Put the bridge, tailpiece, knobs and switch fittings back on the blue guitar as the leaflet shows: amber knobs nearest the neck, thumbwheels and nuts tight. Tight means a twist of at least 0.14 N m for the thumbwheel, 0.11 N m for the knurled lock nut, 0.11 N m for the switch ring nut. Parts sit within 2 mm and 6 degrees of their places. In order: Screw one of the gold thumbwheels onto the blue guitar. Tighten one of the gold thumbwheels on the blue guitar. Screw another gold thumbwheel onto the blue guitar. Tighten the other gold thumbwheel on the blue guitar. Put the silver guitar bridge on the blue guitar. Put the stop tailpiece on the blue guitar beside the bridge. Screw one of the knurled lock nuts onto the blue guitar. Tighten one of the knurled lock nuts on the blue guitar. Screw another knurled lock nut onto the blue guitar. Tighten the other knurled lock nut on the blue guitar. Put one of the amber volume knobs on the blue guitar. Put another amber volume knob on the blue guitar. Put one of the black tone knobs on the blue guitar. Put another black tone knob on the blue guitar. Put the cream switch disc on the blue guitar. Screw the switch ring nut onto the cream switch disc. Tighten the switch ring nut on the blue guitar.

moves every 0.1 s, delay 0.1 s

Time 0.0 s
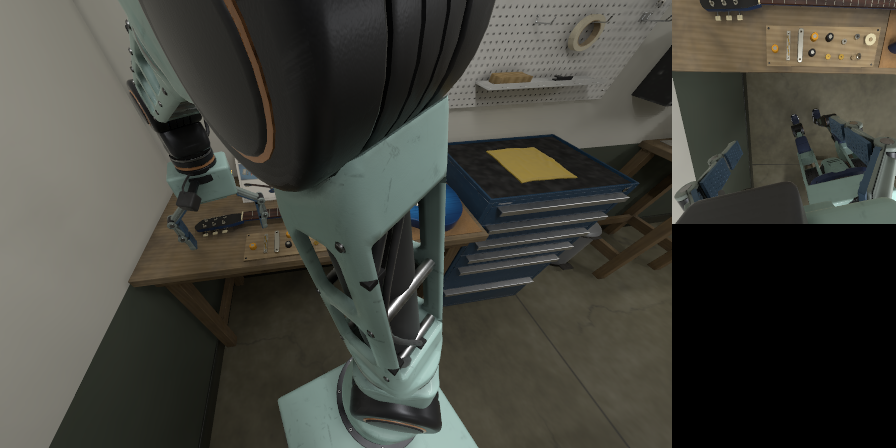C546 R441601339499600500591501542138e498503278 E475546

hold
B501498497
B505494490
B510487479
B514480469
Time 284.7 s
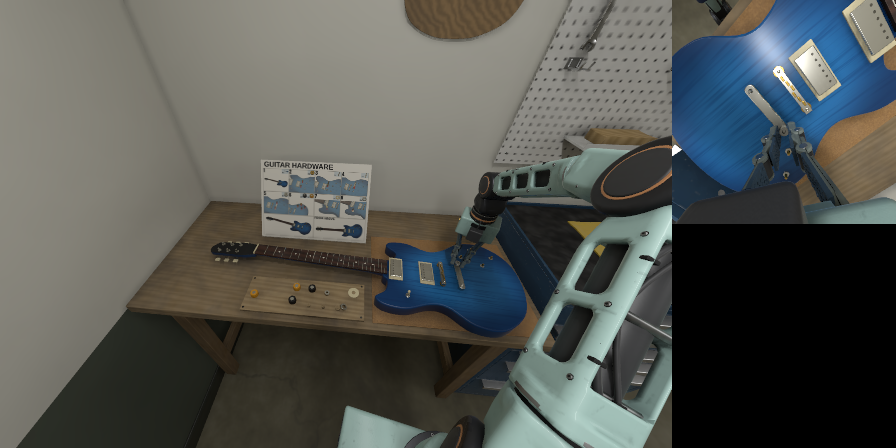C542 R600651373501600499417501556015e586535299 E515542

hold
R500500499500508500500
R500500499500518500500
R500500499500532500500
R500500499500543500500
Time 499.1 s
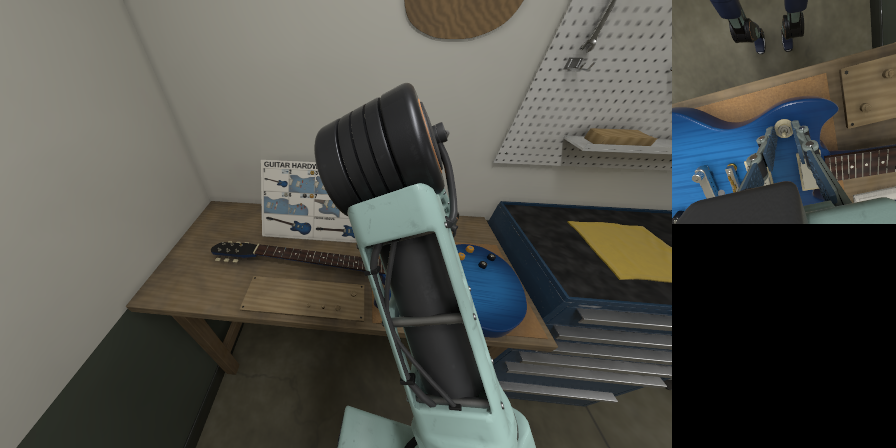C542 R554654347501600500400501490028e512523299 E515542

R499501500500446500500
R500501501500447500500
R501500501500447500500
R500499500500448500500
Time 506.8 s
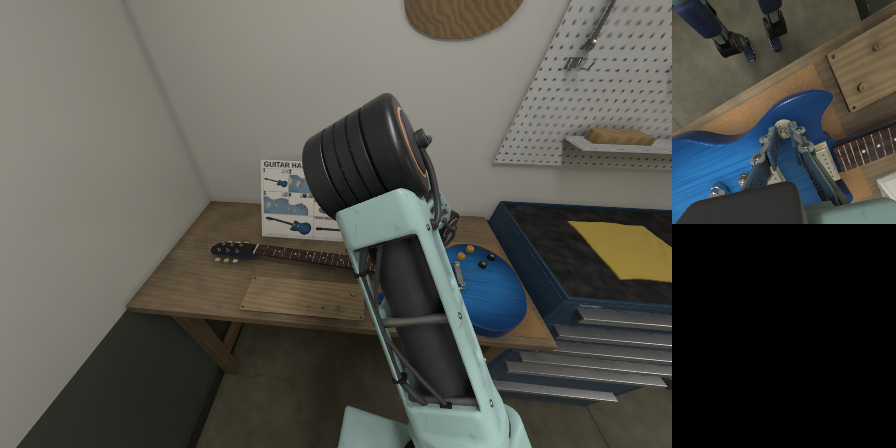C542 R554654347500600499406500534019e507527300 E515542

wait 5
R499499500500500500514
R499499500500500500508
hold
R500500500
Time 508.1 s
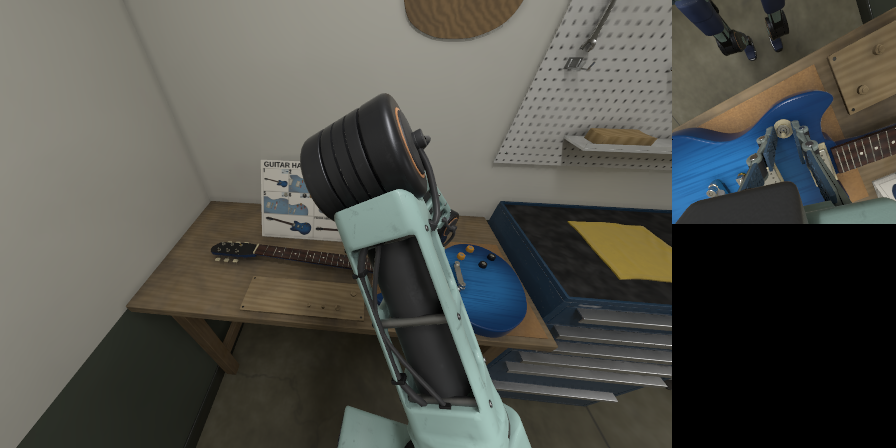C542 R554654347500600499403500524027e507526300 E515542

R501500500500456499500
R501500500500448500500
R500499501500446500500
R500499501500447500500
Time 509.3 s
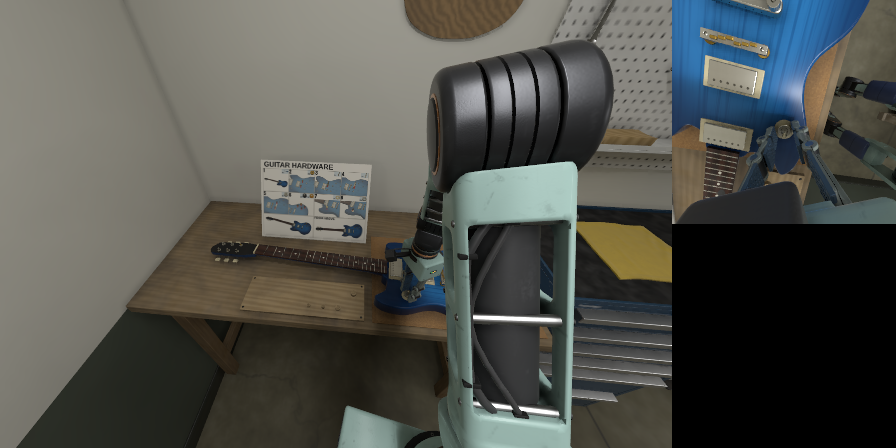C542 R554654347501600501550501414027e531516295 E515542

R500500500500447500500
R500500500500447500500
R500500500500446500500
R500500500499446500500
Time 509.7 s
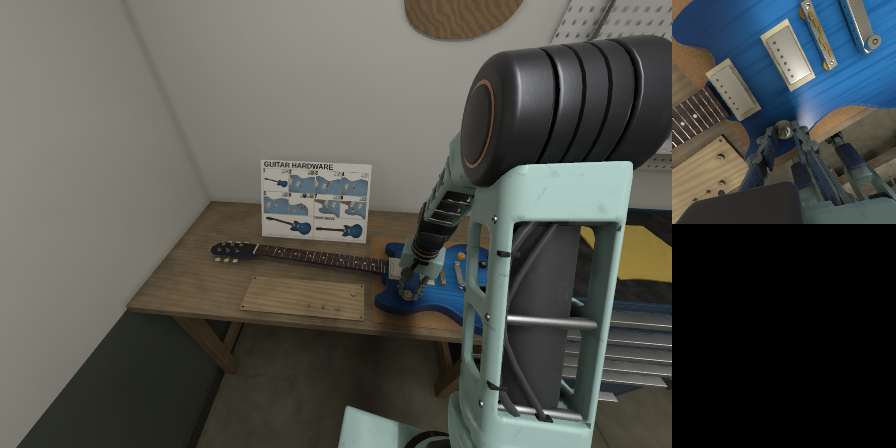C542 R554654347500600502597501476027e538515294 E515542

R500500500499446500500e512500499
R500500500500447500500
R500501500500447500500
R500500500500447500500
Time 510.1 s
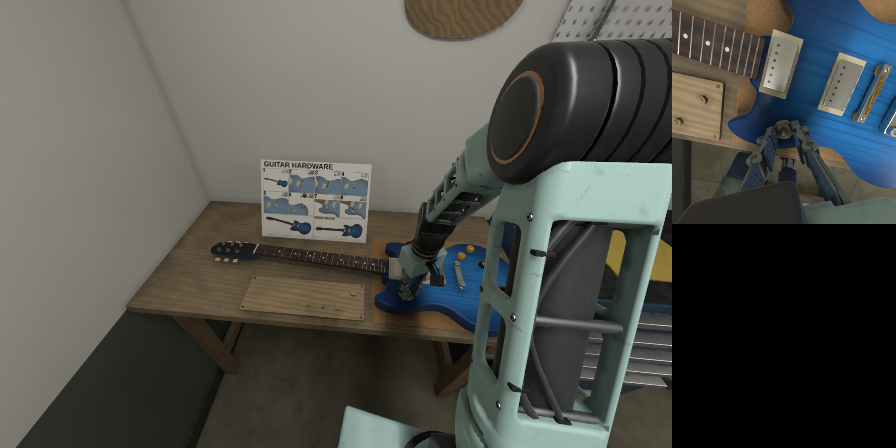C542 R554654347499600500584500554027e544515294 E515542

R500499501500447500500
R500499500500447500500
R501500500500447500500
R501500500500446500500
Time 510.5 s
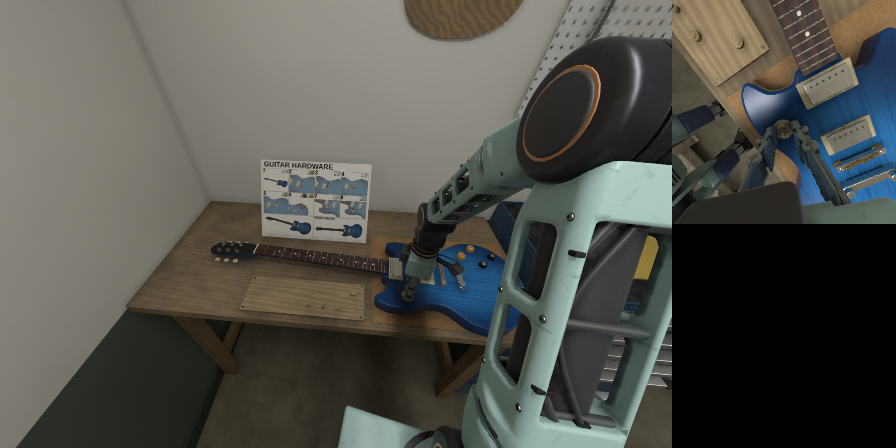C542 R554654347500600500519500598027e551515292 E515542

R500500500500447500500
R499500500500447500500
R500500500500447500500e512501499
R500500500500458500500
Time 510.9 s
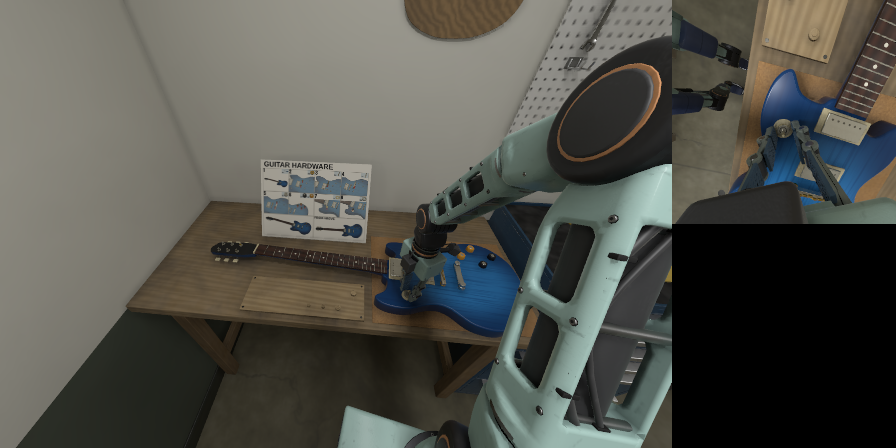C542 R554654347500600499442501582027e557516291 E515542

R500501500500474500500
R500501499500487500500
hold
R500500500500499500500
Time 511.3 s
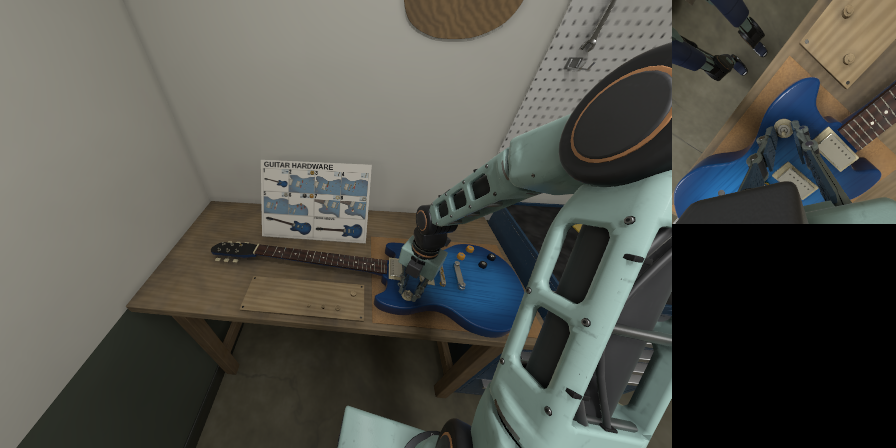C542 R554654347500600499423501564027e559516291 E515542

R500500500500500500488
hold
R500500500
hold
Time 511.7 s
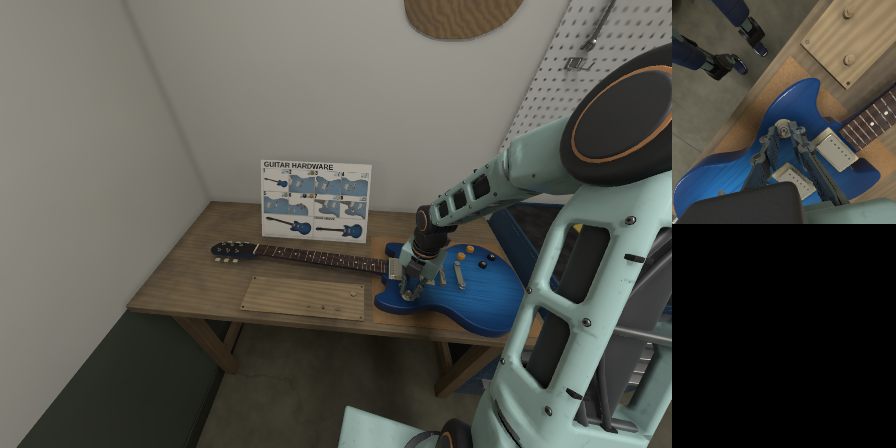C542 R554654347500600499423501564019e559516291 E515542

hold
R500500500500500500494
hold
hold
R500500500500508500500
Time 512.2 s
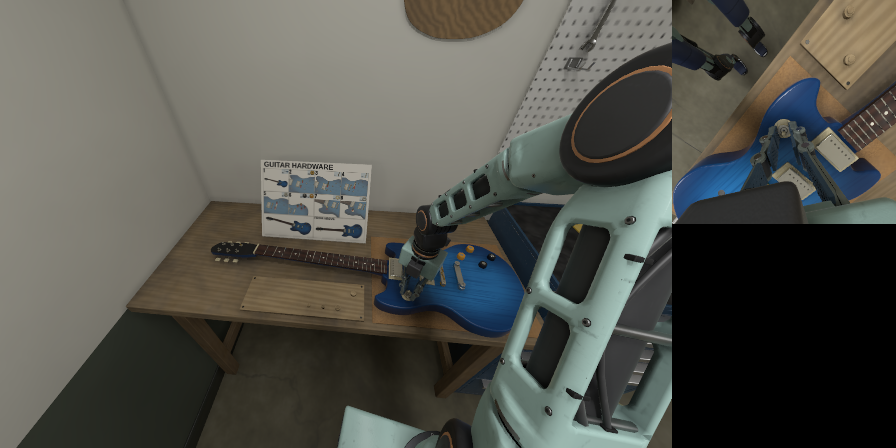C542 R554654347500600499423501564019e559516291 E515542

R500500500500518500500
R500500499500531500500
R500500499500543500500
R500500499500549500500
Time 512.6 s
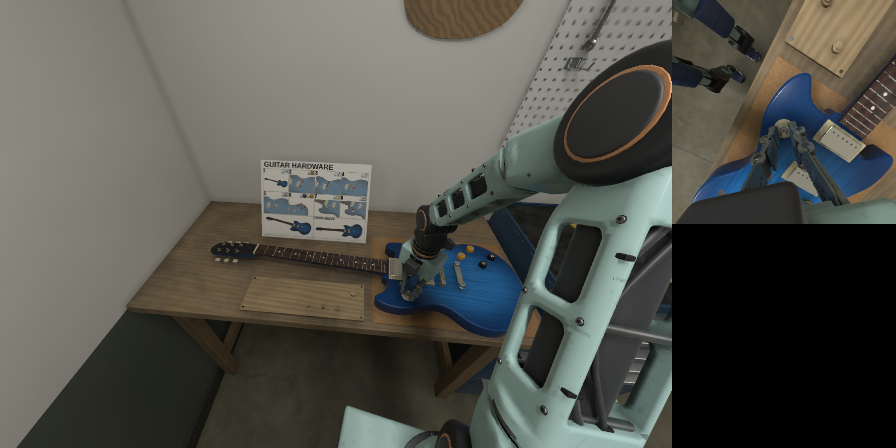C542 R554654347500600499450500587019e555515292 E515542

R500500500500550500500
R500500500500550500500
R499500499500550500500
R500500499500550500500
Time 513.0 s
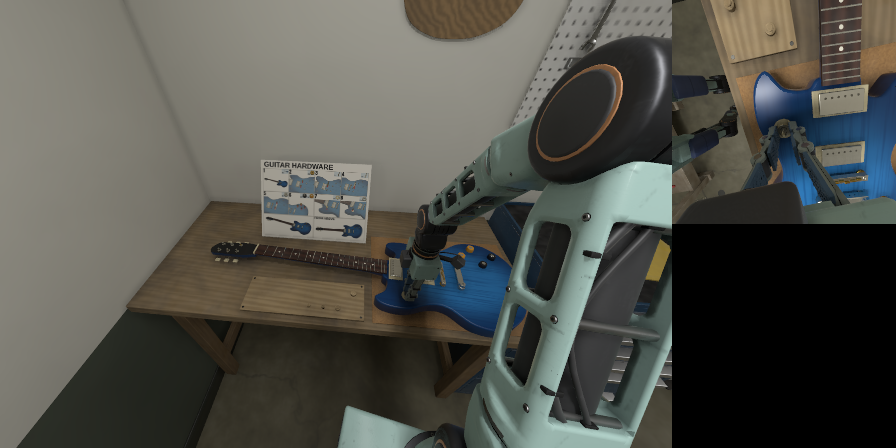C542 R554654347499600500523500597019e549515293 E515542

R500500500500550500500
R500500500500549500500
R500500501500549500500
R500500501500549501500
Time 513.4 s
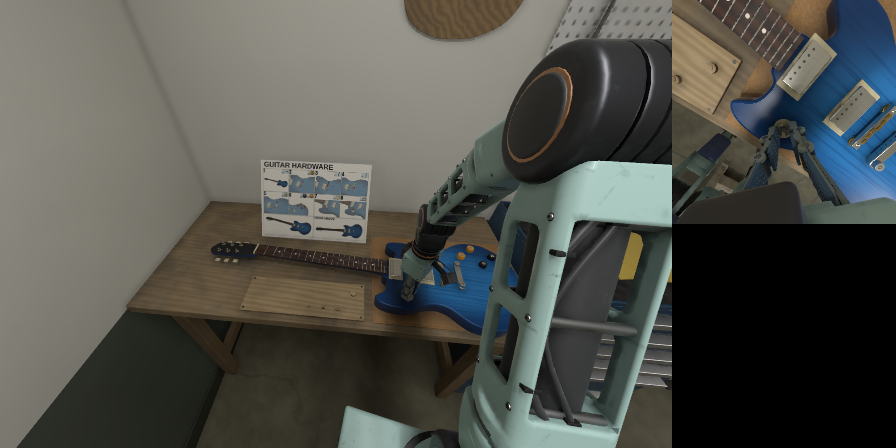C542 R554654347499600501584500555019e544515293 E515542

R500500501500550501500
R500500500500550500500
R500500500500550500500e482502502
R500500500500550500500
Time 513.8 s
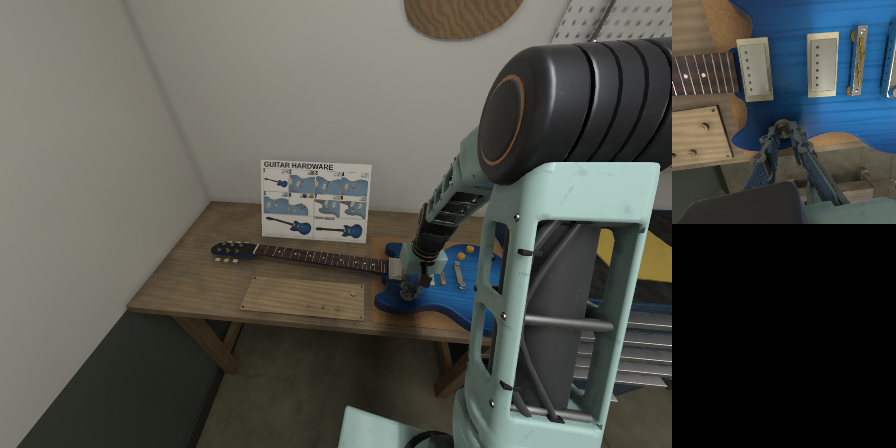C542 R554654347499600501599501483019e538515294 E515542

R500500500500550500500
R500500500500549500500
R500500500500549500500
R500500501500550500500
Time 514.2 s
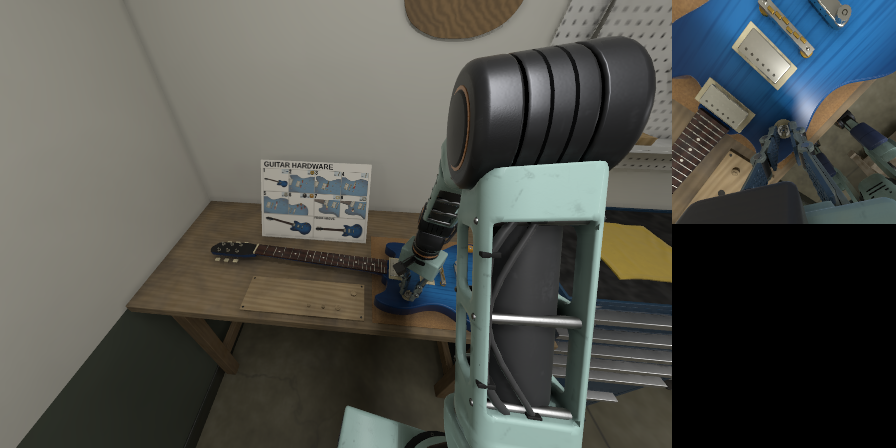C542 R554654347500600501560501420019e531516295 E515542

R500500501500550500500
R501500501500550500500
R501500501499549500500
R501500501499550499500
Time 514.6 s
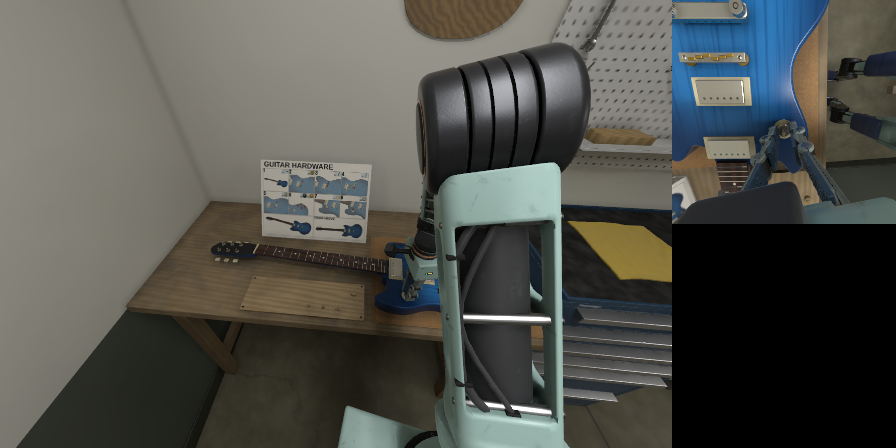C542 R554654347500600501489501401019e525518297 E515542

R501500500500550499500
R501500500500550499500
R501500500500550500500e479509504
R501500500500549500500
